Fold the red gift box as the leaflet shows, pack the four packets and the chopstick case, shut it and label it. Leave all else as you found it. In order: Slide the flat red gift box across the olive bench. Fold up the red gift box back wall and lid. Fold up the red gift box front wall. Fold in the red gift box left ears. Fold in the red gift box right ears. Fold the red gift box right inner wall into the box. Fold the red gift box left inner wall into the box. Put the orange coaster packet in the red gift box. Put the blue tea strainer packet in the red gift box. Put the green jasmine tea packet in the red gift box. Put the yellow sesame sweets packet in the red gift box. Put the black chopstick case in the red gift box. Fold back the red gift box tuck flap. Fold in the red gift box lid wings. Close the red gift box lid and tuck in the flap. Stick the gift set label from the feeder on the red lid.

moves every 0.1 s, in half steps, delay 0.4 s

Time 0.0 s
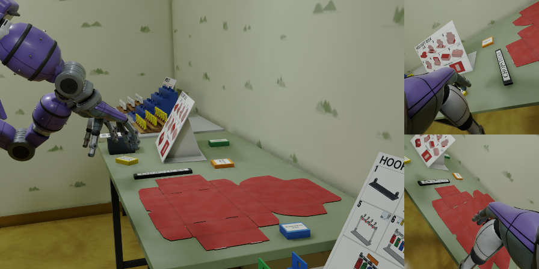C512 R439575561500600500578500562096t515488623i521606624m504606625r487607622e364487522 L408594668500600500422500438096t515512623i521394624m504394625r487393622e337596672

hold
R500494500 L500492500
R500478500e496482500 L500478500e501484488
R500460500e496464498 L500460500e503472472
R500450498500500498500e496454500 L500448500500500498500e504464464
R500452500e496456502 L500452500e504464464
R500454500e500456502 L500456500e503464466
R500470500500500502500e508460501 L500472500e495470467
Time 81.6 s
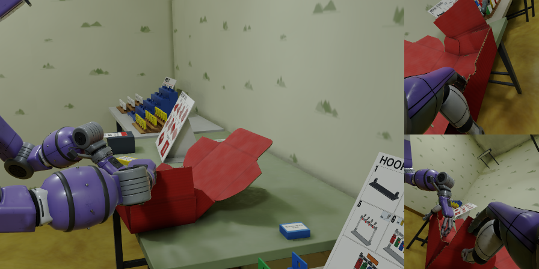C512 R461595533499578563498437577036t515521624i521572626m504572625r487573622e406572447 L438621582497600505411495545096t515512623i521394624m504404626r487393621e358596624

R510532528475486494500i500504501 Lm503488500
R507534517469496493500 Lm503486500
R506524508476500495500i499502500 Lt499500499m503484499
R506514502489502497500 Lm503483499
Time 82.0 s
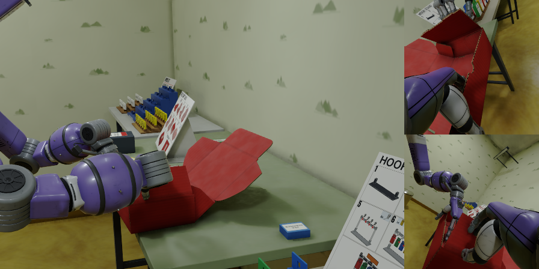C512 R463597543489584553482446582036t515521624i521571625m504572625r487573622e416570460 L439621583495600506414493551096t515512623i521394624m504404627r487393621e359595625

Ri499498500 L497522497501504511500m503482498
Lt500499500m502480498
R502506499i500497500 Lt500498501m502479497
Ri500496499 Lt500497501m502479497
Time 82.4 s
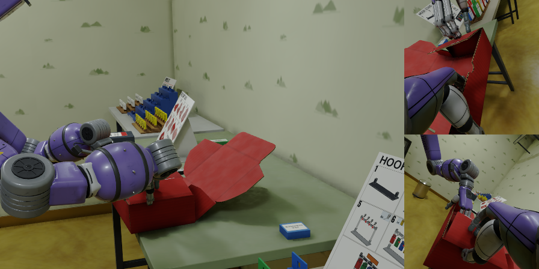C512 R464602545490592537477462589038t515521624i521576626m504572625r487573622e419568463 L438621583494600505414493551096t515512623i521394624m505402626r487393621e359595625

Lt501496501m502478496
Ri500495499 Lt501497501m501482497
Ri500496500
Ri500496500 L499518498m499494499
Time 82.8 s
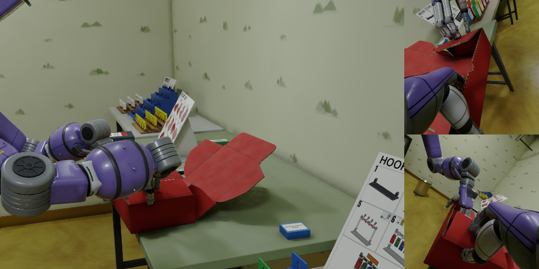C512 R464602545491593537477462590038t515521624i521576626m504572625r487573622e419568463 L438621583494600505415493551096t515511623i521394624m505398626r487393621e359595625

Lm499499500
Lm499501501
Ri500496500 Lm499504502
Lm499506503
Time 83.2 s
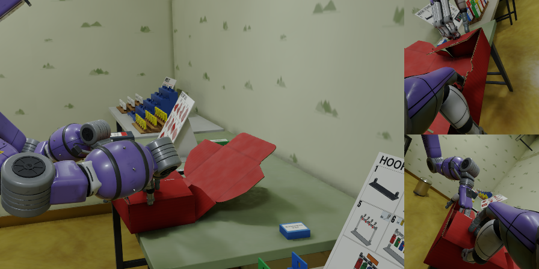C512 R464602545491593537477462590037t515521624i521573625m504573625r487573622e419568463 L438622583494600505415493552096t516508623i521394624m506382623r487393621e359595625

Ri500496499 Lm499508503
Lm499510503
Ri500496499 Lm499512503
Lm499514504
Lm499515504
Lm499517504
Lm499518504
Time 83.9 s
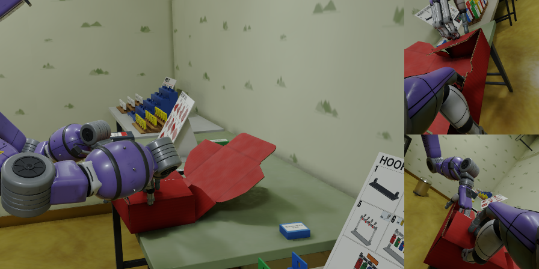C512 R464602545491593537477462590036t515521624i521572625m504573625r487573622e419568463 L438622582494600504415493552096t516508624i521394624m504384623r487393621e359595625

Ri501497500 Lm500520504
Lt499500500m500521504
Lm500523504
Lm500524504
Ri500497500 Lm500525504
Lm500525504
Ri499497500 Lm500524503
Lm500524503
hold
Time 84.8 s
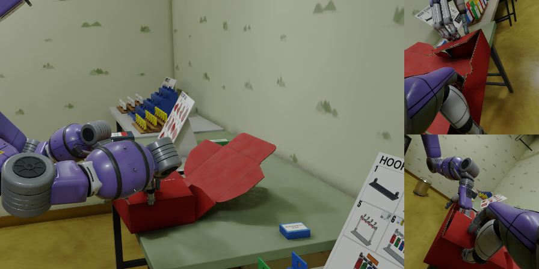C512 R464602545491593537477462590036t515521624i522572626m504572625r487573622e419568463 L439621582495600504415494553096t515508624i521394624m504390624r487393621e359595624

hold
Ri500497499
L493518504505498512500m501519502
L492510498505484512500
L490498491505470512500m501518502
L488480486503464511500m500513501
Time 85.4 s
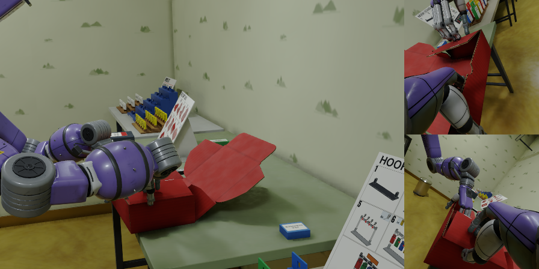C512 R464602545491593537477462590036t515521624i521572626m504572625r487573622e419568463 L439621582495600504415494553096t515508624i521394624m503396625r487393621e359595624

L490458484502466507500t500501500m500503501
R500504500500500500500 L493426489501480502500t500503500m500487499
Ri499498500 L489400496t500504499m500483498
L493400510502508499500m500485498
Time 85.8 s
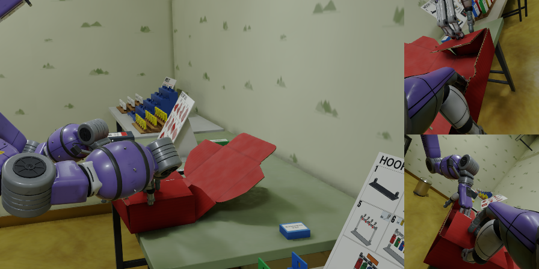C512 R464602545491593537477462590036t515521624i521572625m504572625r487573622e419568463 L437619580490599504408489537090t515508624i521394624m504412627r487393621e360597622

L501418525504518495500
Ri500499500 L512450535505526491500t500501500
L521474540505534489500
L523492541506536487500
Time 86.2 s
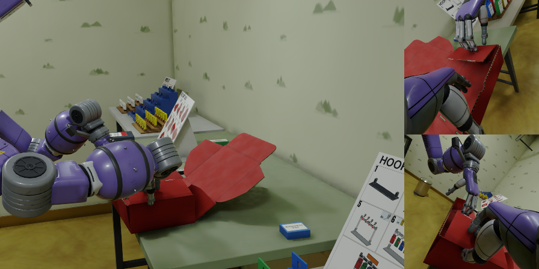C512 R464602545491593537477462590036t515521624i521571625m504572625r487573622e419568463 L435601579490599504405489530096t515511623i521394624m504397626r487393621e367592621

L523496541504536487500
L525498541504536487500
Ri500499500 L526500544504536487500
Ri499500500 L525498543506536487500
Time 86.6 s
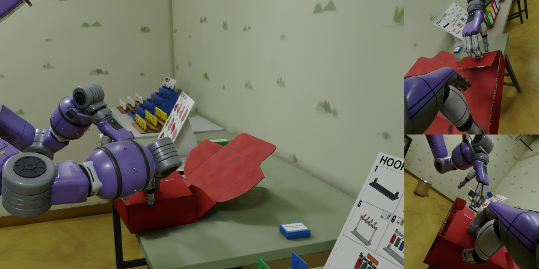C512 R464602545491593537477462590036t515521624i521572625m504572625r487573622e419568463 L439594588500600509414495551096t515513623i521394624m504394626r487393621e368587628

Ri499500500 L523496542507536485500
Ri500501500 L523496542507536485500
L523498541504536487500
Ri501500500 L525496541504534487500
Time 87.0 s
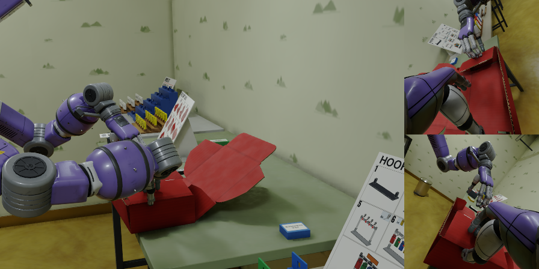C512 R464602545491593537477462590036t515521624i521572625m504572625r487573622e419568463 L445593596512599511430500572096t515512623i521394624m504394626r487393621e366584633

L525496541507536485500
L524496539507536485500
L523496541507536485500
L523496541506536487500
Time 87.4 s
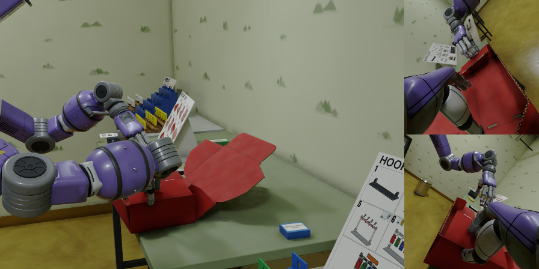C512 R464602545491593537477462590036t515521624i521572625m504572625r487573622e419568463 L450592604524597510450503586096t515512623i521394624m504394626r487393621e366581636

L525498543506536487500
L526504544506536487500
L528514544507534485500
L529536536505526489500
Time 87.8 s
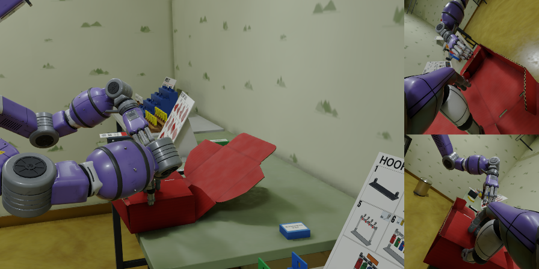C512 R464602545491593537477462590036t515521624i521572625m504572625r487573622e419568463 L456591614537593505478503598096t515512623i521394624m504394626r487393621e370575639

L528556525504514495500
Ri500501500 L517544512
L507518504501500498500
Rm500501499 L500500500501500498500
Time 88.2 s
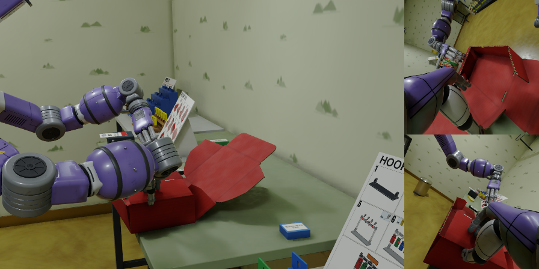C512 R464602545491593537477462590036t515521624i521572625m504572625r487573622e419568463 L462594622546589498502501600096t515512623i521394624m504394626r487393621e375570637

Ri500500501
R500504500 L500500500
Rm500500501
hold
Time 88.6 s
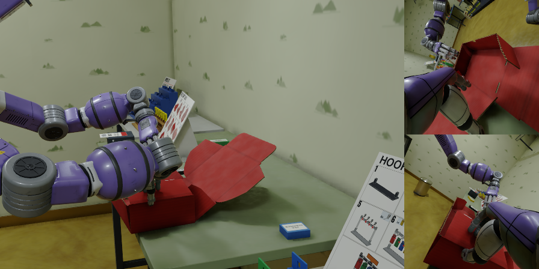C512 R464602545491593537477462590037t515521624i521573625m504573625r487573622e419568463 L464600624547588498504500600096t515512623i521394624m504394626r487393621e377570636

L500506500t500495501i500505501m500505499r500505500
L502518501t500490501i500510501m500510499r500511500
L502526499t500489501i500512501m500512500r500512500
Ri499501500 L503530497500498500500t500487500i500508499m500513500r500512500
L503530497t500487500i500508499m500513500r500512500
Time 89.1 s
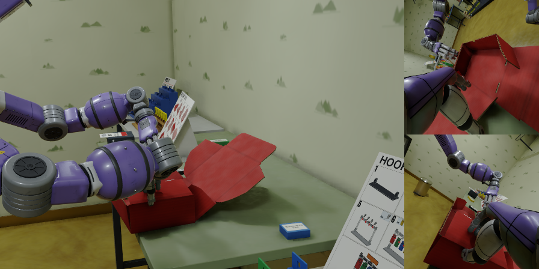C512 R464602545491593537477462590037t515521624i521572626m504573626r487573622e419568463 L464600624547588498504500600096t515512623i521395624m504394626r487393621e377570636

Ri499501499 L502530499t500487500i500510500m500512500r500512500
L504524499t500494500i500510500m500505500r500505500
L502512499500498500500t500495500i500505500m500504500r500505500
Lt500498500i500501500m500501500
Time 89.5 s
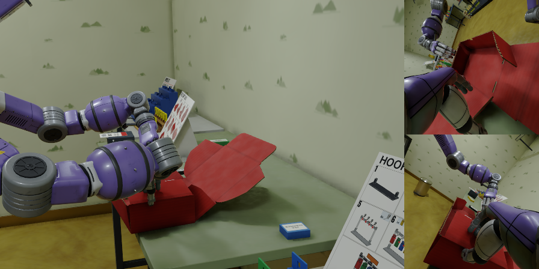C512 R464602545491593537477462590037t515521624i521573626m504573626r487573622e419568463 L465605623547588498503500600074t515498624i521409626m504409625r487408622e376572635

Ri501499500 Lt500488499i500505500m500504500r500502500
Rm500499500 Lt500499500i500501500m499500500
Lm500501500
Lt500500501i500502500m500502500r500502500
